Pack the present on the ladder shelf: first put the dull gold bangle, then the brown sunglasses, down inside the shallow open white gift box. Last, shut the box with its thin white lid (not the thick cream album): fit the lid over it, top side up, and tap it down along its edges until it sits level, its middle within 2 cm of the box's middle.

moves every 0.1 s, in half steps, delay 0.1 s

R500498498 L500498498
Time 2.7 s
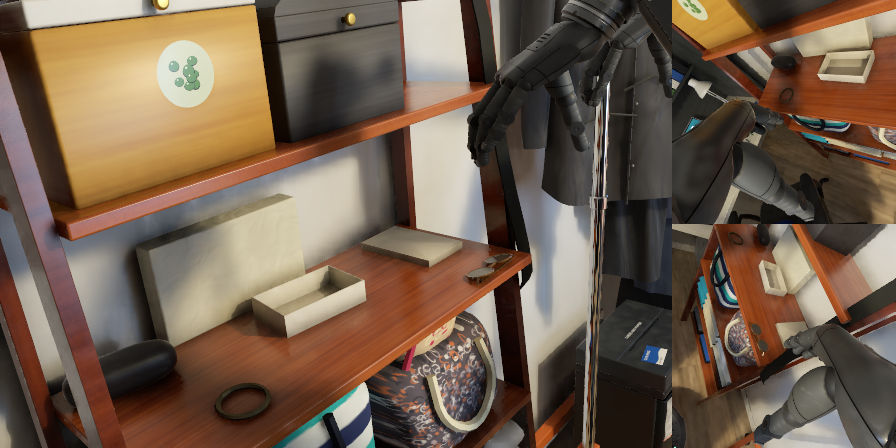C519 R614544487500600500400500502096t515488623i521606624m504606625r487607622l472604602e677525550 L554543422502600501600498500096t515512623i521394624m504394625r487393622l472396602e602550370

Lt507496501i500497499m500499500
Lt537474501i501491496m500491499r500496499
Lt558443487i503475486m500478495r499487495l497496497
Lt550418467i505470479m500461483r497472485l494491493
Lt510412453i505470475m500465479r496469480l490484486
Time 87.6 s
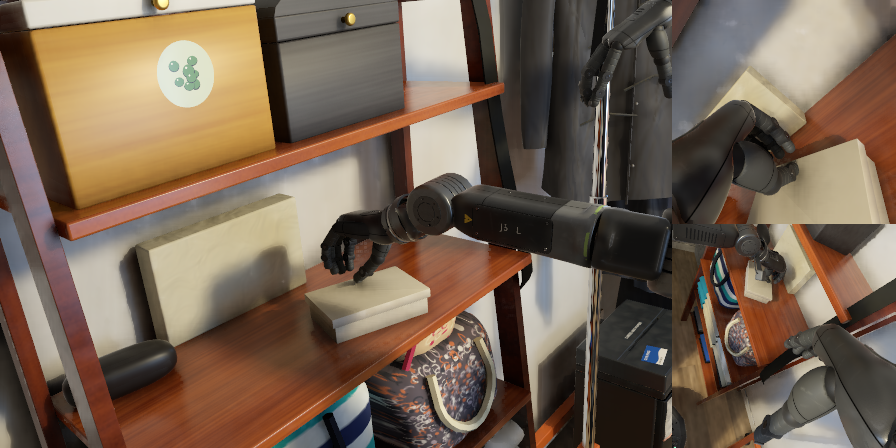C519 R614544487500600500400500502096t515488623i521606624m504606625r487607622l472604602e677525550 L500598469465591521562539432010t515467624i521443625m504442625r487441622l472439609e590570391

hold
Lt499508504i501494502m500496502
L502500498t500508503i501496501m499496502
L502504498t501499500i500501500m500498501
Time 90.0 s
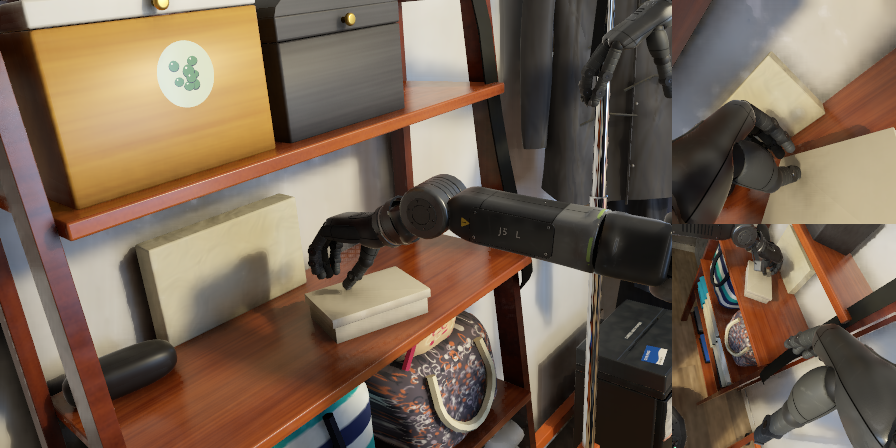C519 R614544487500600500400500502096t515488623i521606624m504606625r487607622l472604602e677525550 L492596458463590521569542441014t515471626i521442625m504442625r487441622l472439609e590571388

L486522475t500495499
L499514494
L502508498
L502498500
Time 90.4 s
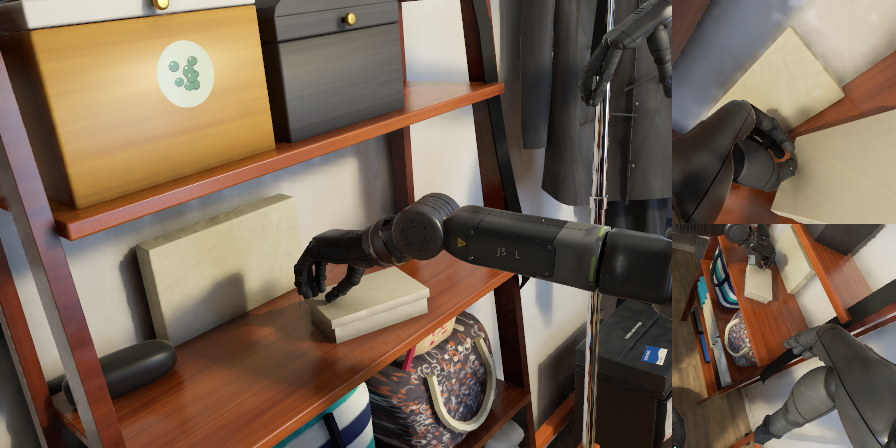C519 R614544487500600500400500502096t515488623i521606624m504606625r487607622l472604602e677525550 L489599453462590521571543445005t515462624i521442625m504442625r487441622l472439609e589573387

L506486497498502498500t499504501
L530480495497504490500e509472485
L560478492494506482500t500502501e519454464
L579488490492508479500
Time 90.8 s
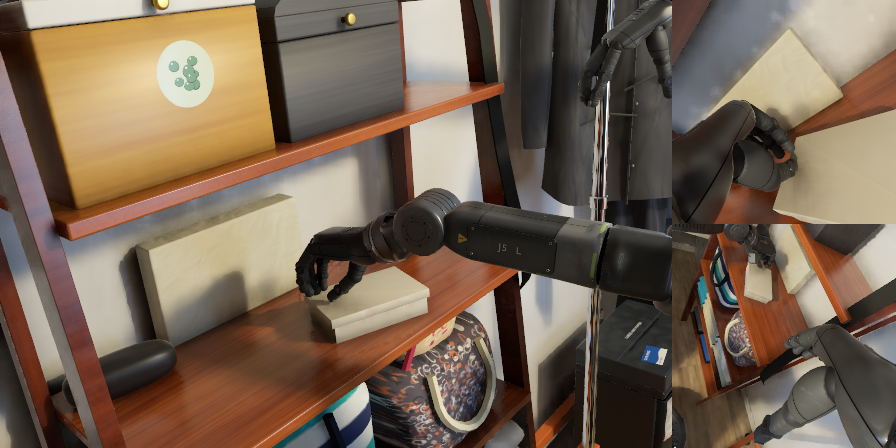C519 R613544487500600500400500502096t515488623i521606624m504606625r487607622l472604602e677525550 L493597453466592520572539443008t515465624i521442625m504442625r487441622l472439609e591568384

L581502490492508479500t500499500
L556518495494506482500
L526522498
L508518499
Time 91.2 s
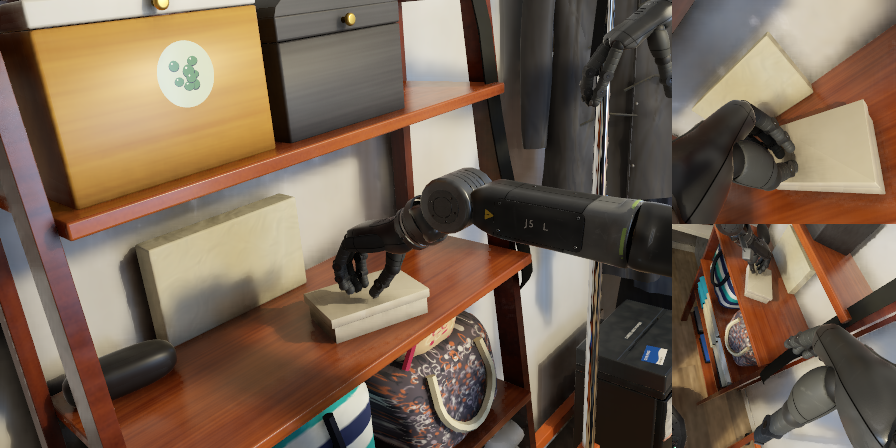C519 R614544487500600500400500502096t515488623i521606624m504606625r487607622l472604602e677525550 L506598451479596517574527438008t515465625i521442625m504442625r487441622l472439609e593564377

L502506498
L502496502t501502500
L505486508t501503501
L521480526500506498500t501504501
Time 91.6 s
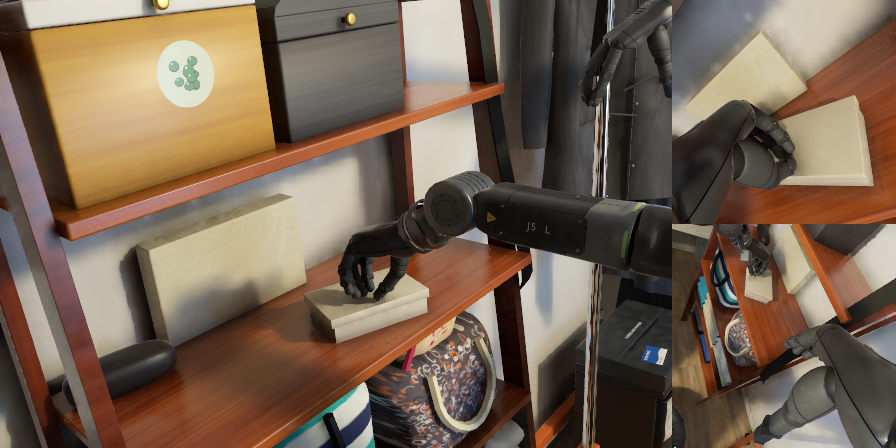C519 R614544487500600500400500502096t515488623i521606624m504606625r487607622l472604602e677525550 L507598451479596517574527438006t514462624i521442625m504442625r487441622l472439609e593564377

L537480547500512498500t500501500
L548490562502514498500e504486518
L550504562502514498500
L536516541
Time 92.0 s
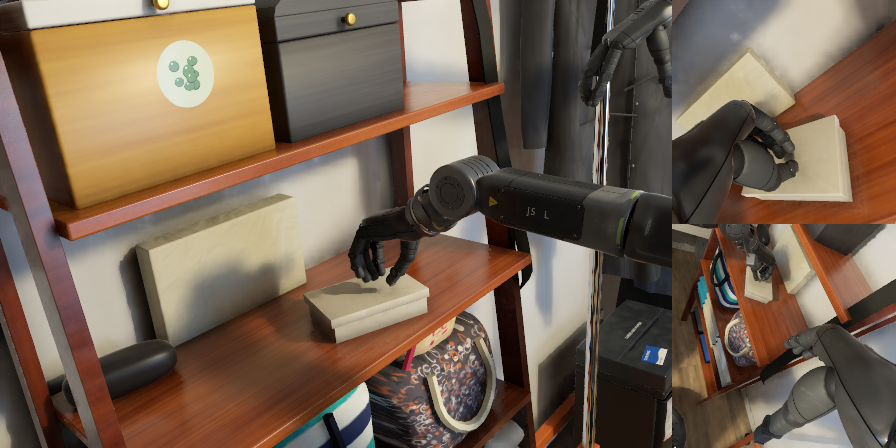C519 R614544487500600500400500502096t515488623i521606624m504606625r487607622l472604602e677525550 L513596460482597518570526434008t515465624i521442625m504442625r487441622l472439609e593562380

L518522518500504500500
L506516501500502500500
hold
hold
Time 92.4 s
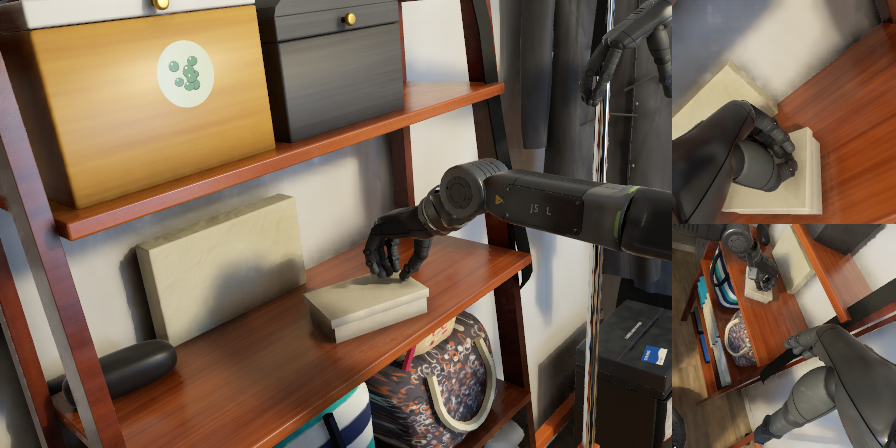C519 R614544487500600500400500502096t515488623i521606624m504606625r487607622l472604602e677525550 L518599465483597519567526431006t515463624i521442625m504442625r487441622l472439609e593562381

Lt500503501
hold
hold
L496506500500498500500t500504502
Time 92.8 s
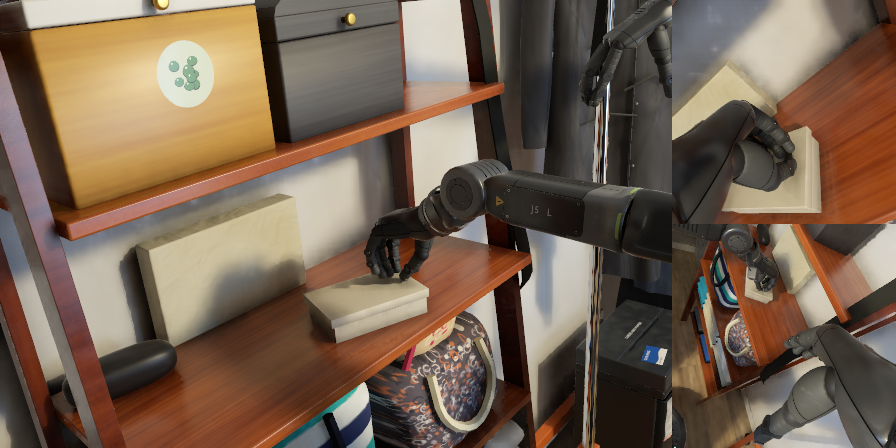C519 R614544487500600500400500502096t515488623i521606624m504606625r487607622l472604602e677525550 L518599465483597519567526430006t515462623i521442625m504442625r487441622l472439609e593562380

L492508503502496500500
L484508505502494502500t500505502
L477510508502492504500
L469512513502490504500
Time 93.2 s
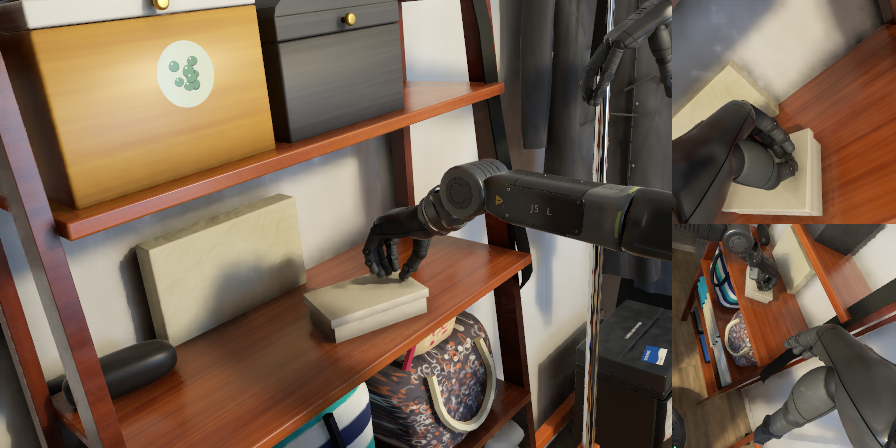C519 R614544487500600500400500502096t515488623i521606624m504606625r487607622l472604602e677525550 L516598466482596520569527433009t515466625i521442625m504442625r487441622l472439609e593562383

L465512513504490504500
L465512513504490504500t499501500
L469512511503490506500
Lt499501499
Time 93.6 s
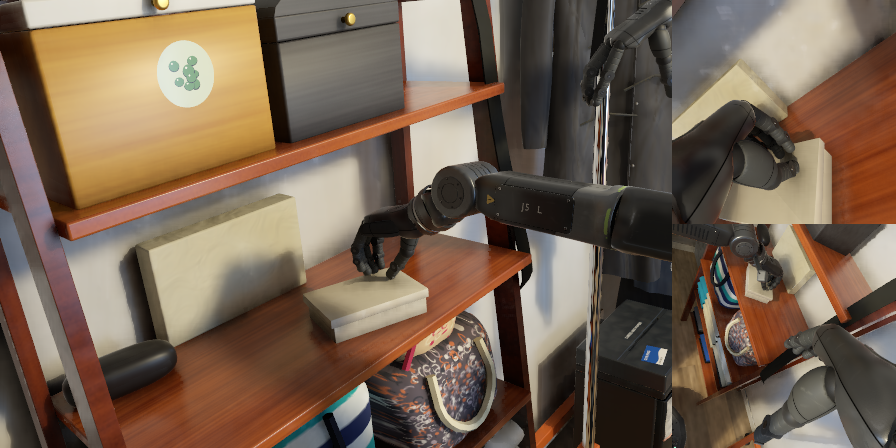C519 R614544487500600500400500502096t515488623i521606624m504606625r487607622l472604602e677525550 L511598469478595521572531438009t516466625i521442625m504442625r487441622l472439609e592563388

L490512501
Lt498501500
hold
hold
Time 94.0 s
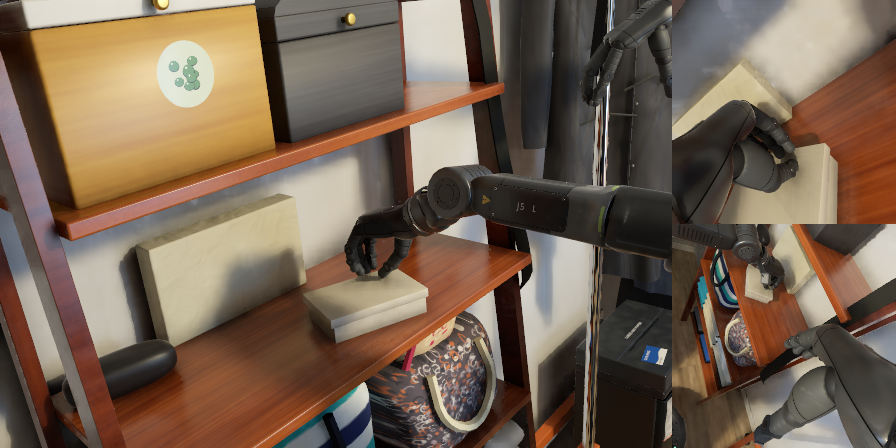C519 R614544487500600500400500502096t515488623i521606624m504606625r487607622l472604602e677525550 L509598470476595521573532440008t516464624i521442625m504442625r487441622l472439609e592563388

L503496490502502500500
L510484479502508500500t498503501
L522476458504518502500e506498439
L533476441504526502500t500501500
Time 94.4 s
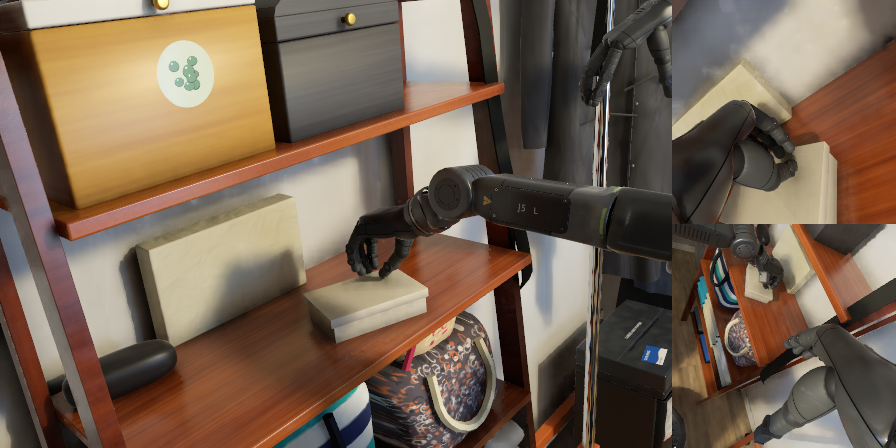C519 R614544487500600500400500502096t515488623i521606624m504606625r487607622l472604602e677525550 L510597468477595523571532437009t514466625i521442625m504442625r487441622l472439609e593563383

L541482424506532503500t501499500
L545490421506536501500
L547498419508538501500
L545510423508538501500
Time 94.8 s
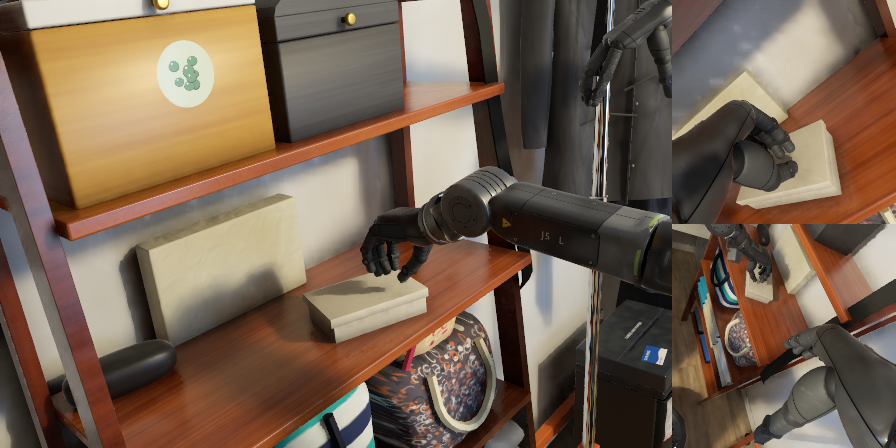C519 R614544487500600500400500502096t515488623i521606624m504606625r487607622l472604602e677525550 L518594454481593531555536425008t515465625i521442625m504442625r487441622l472439609e595571364

L536532436506532499500e512558439
L524546460504522500500
L509550487502512500500
L497542508
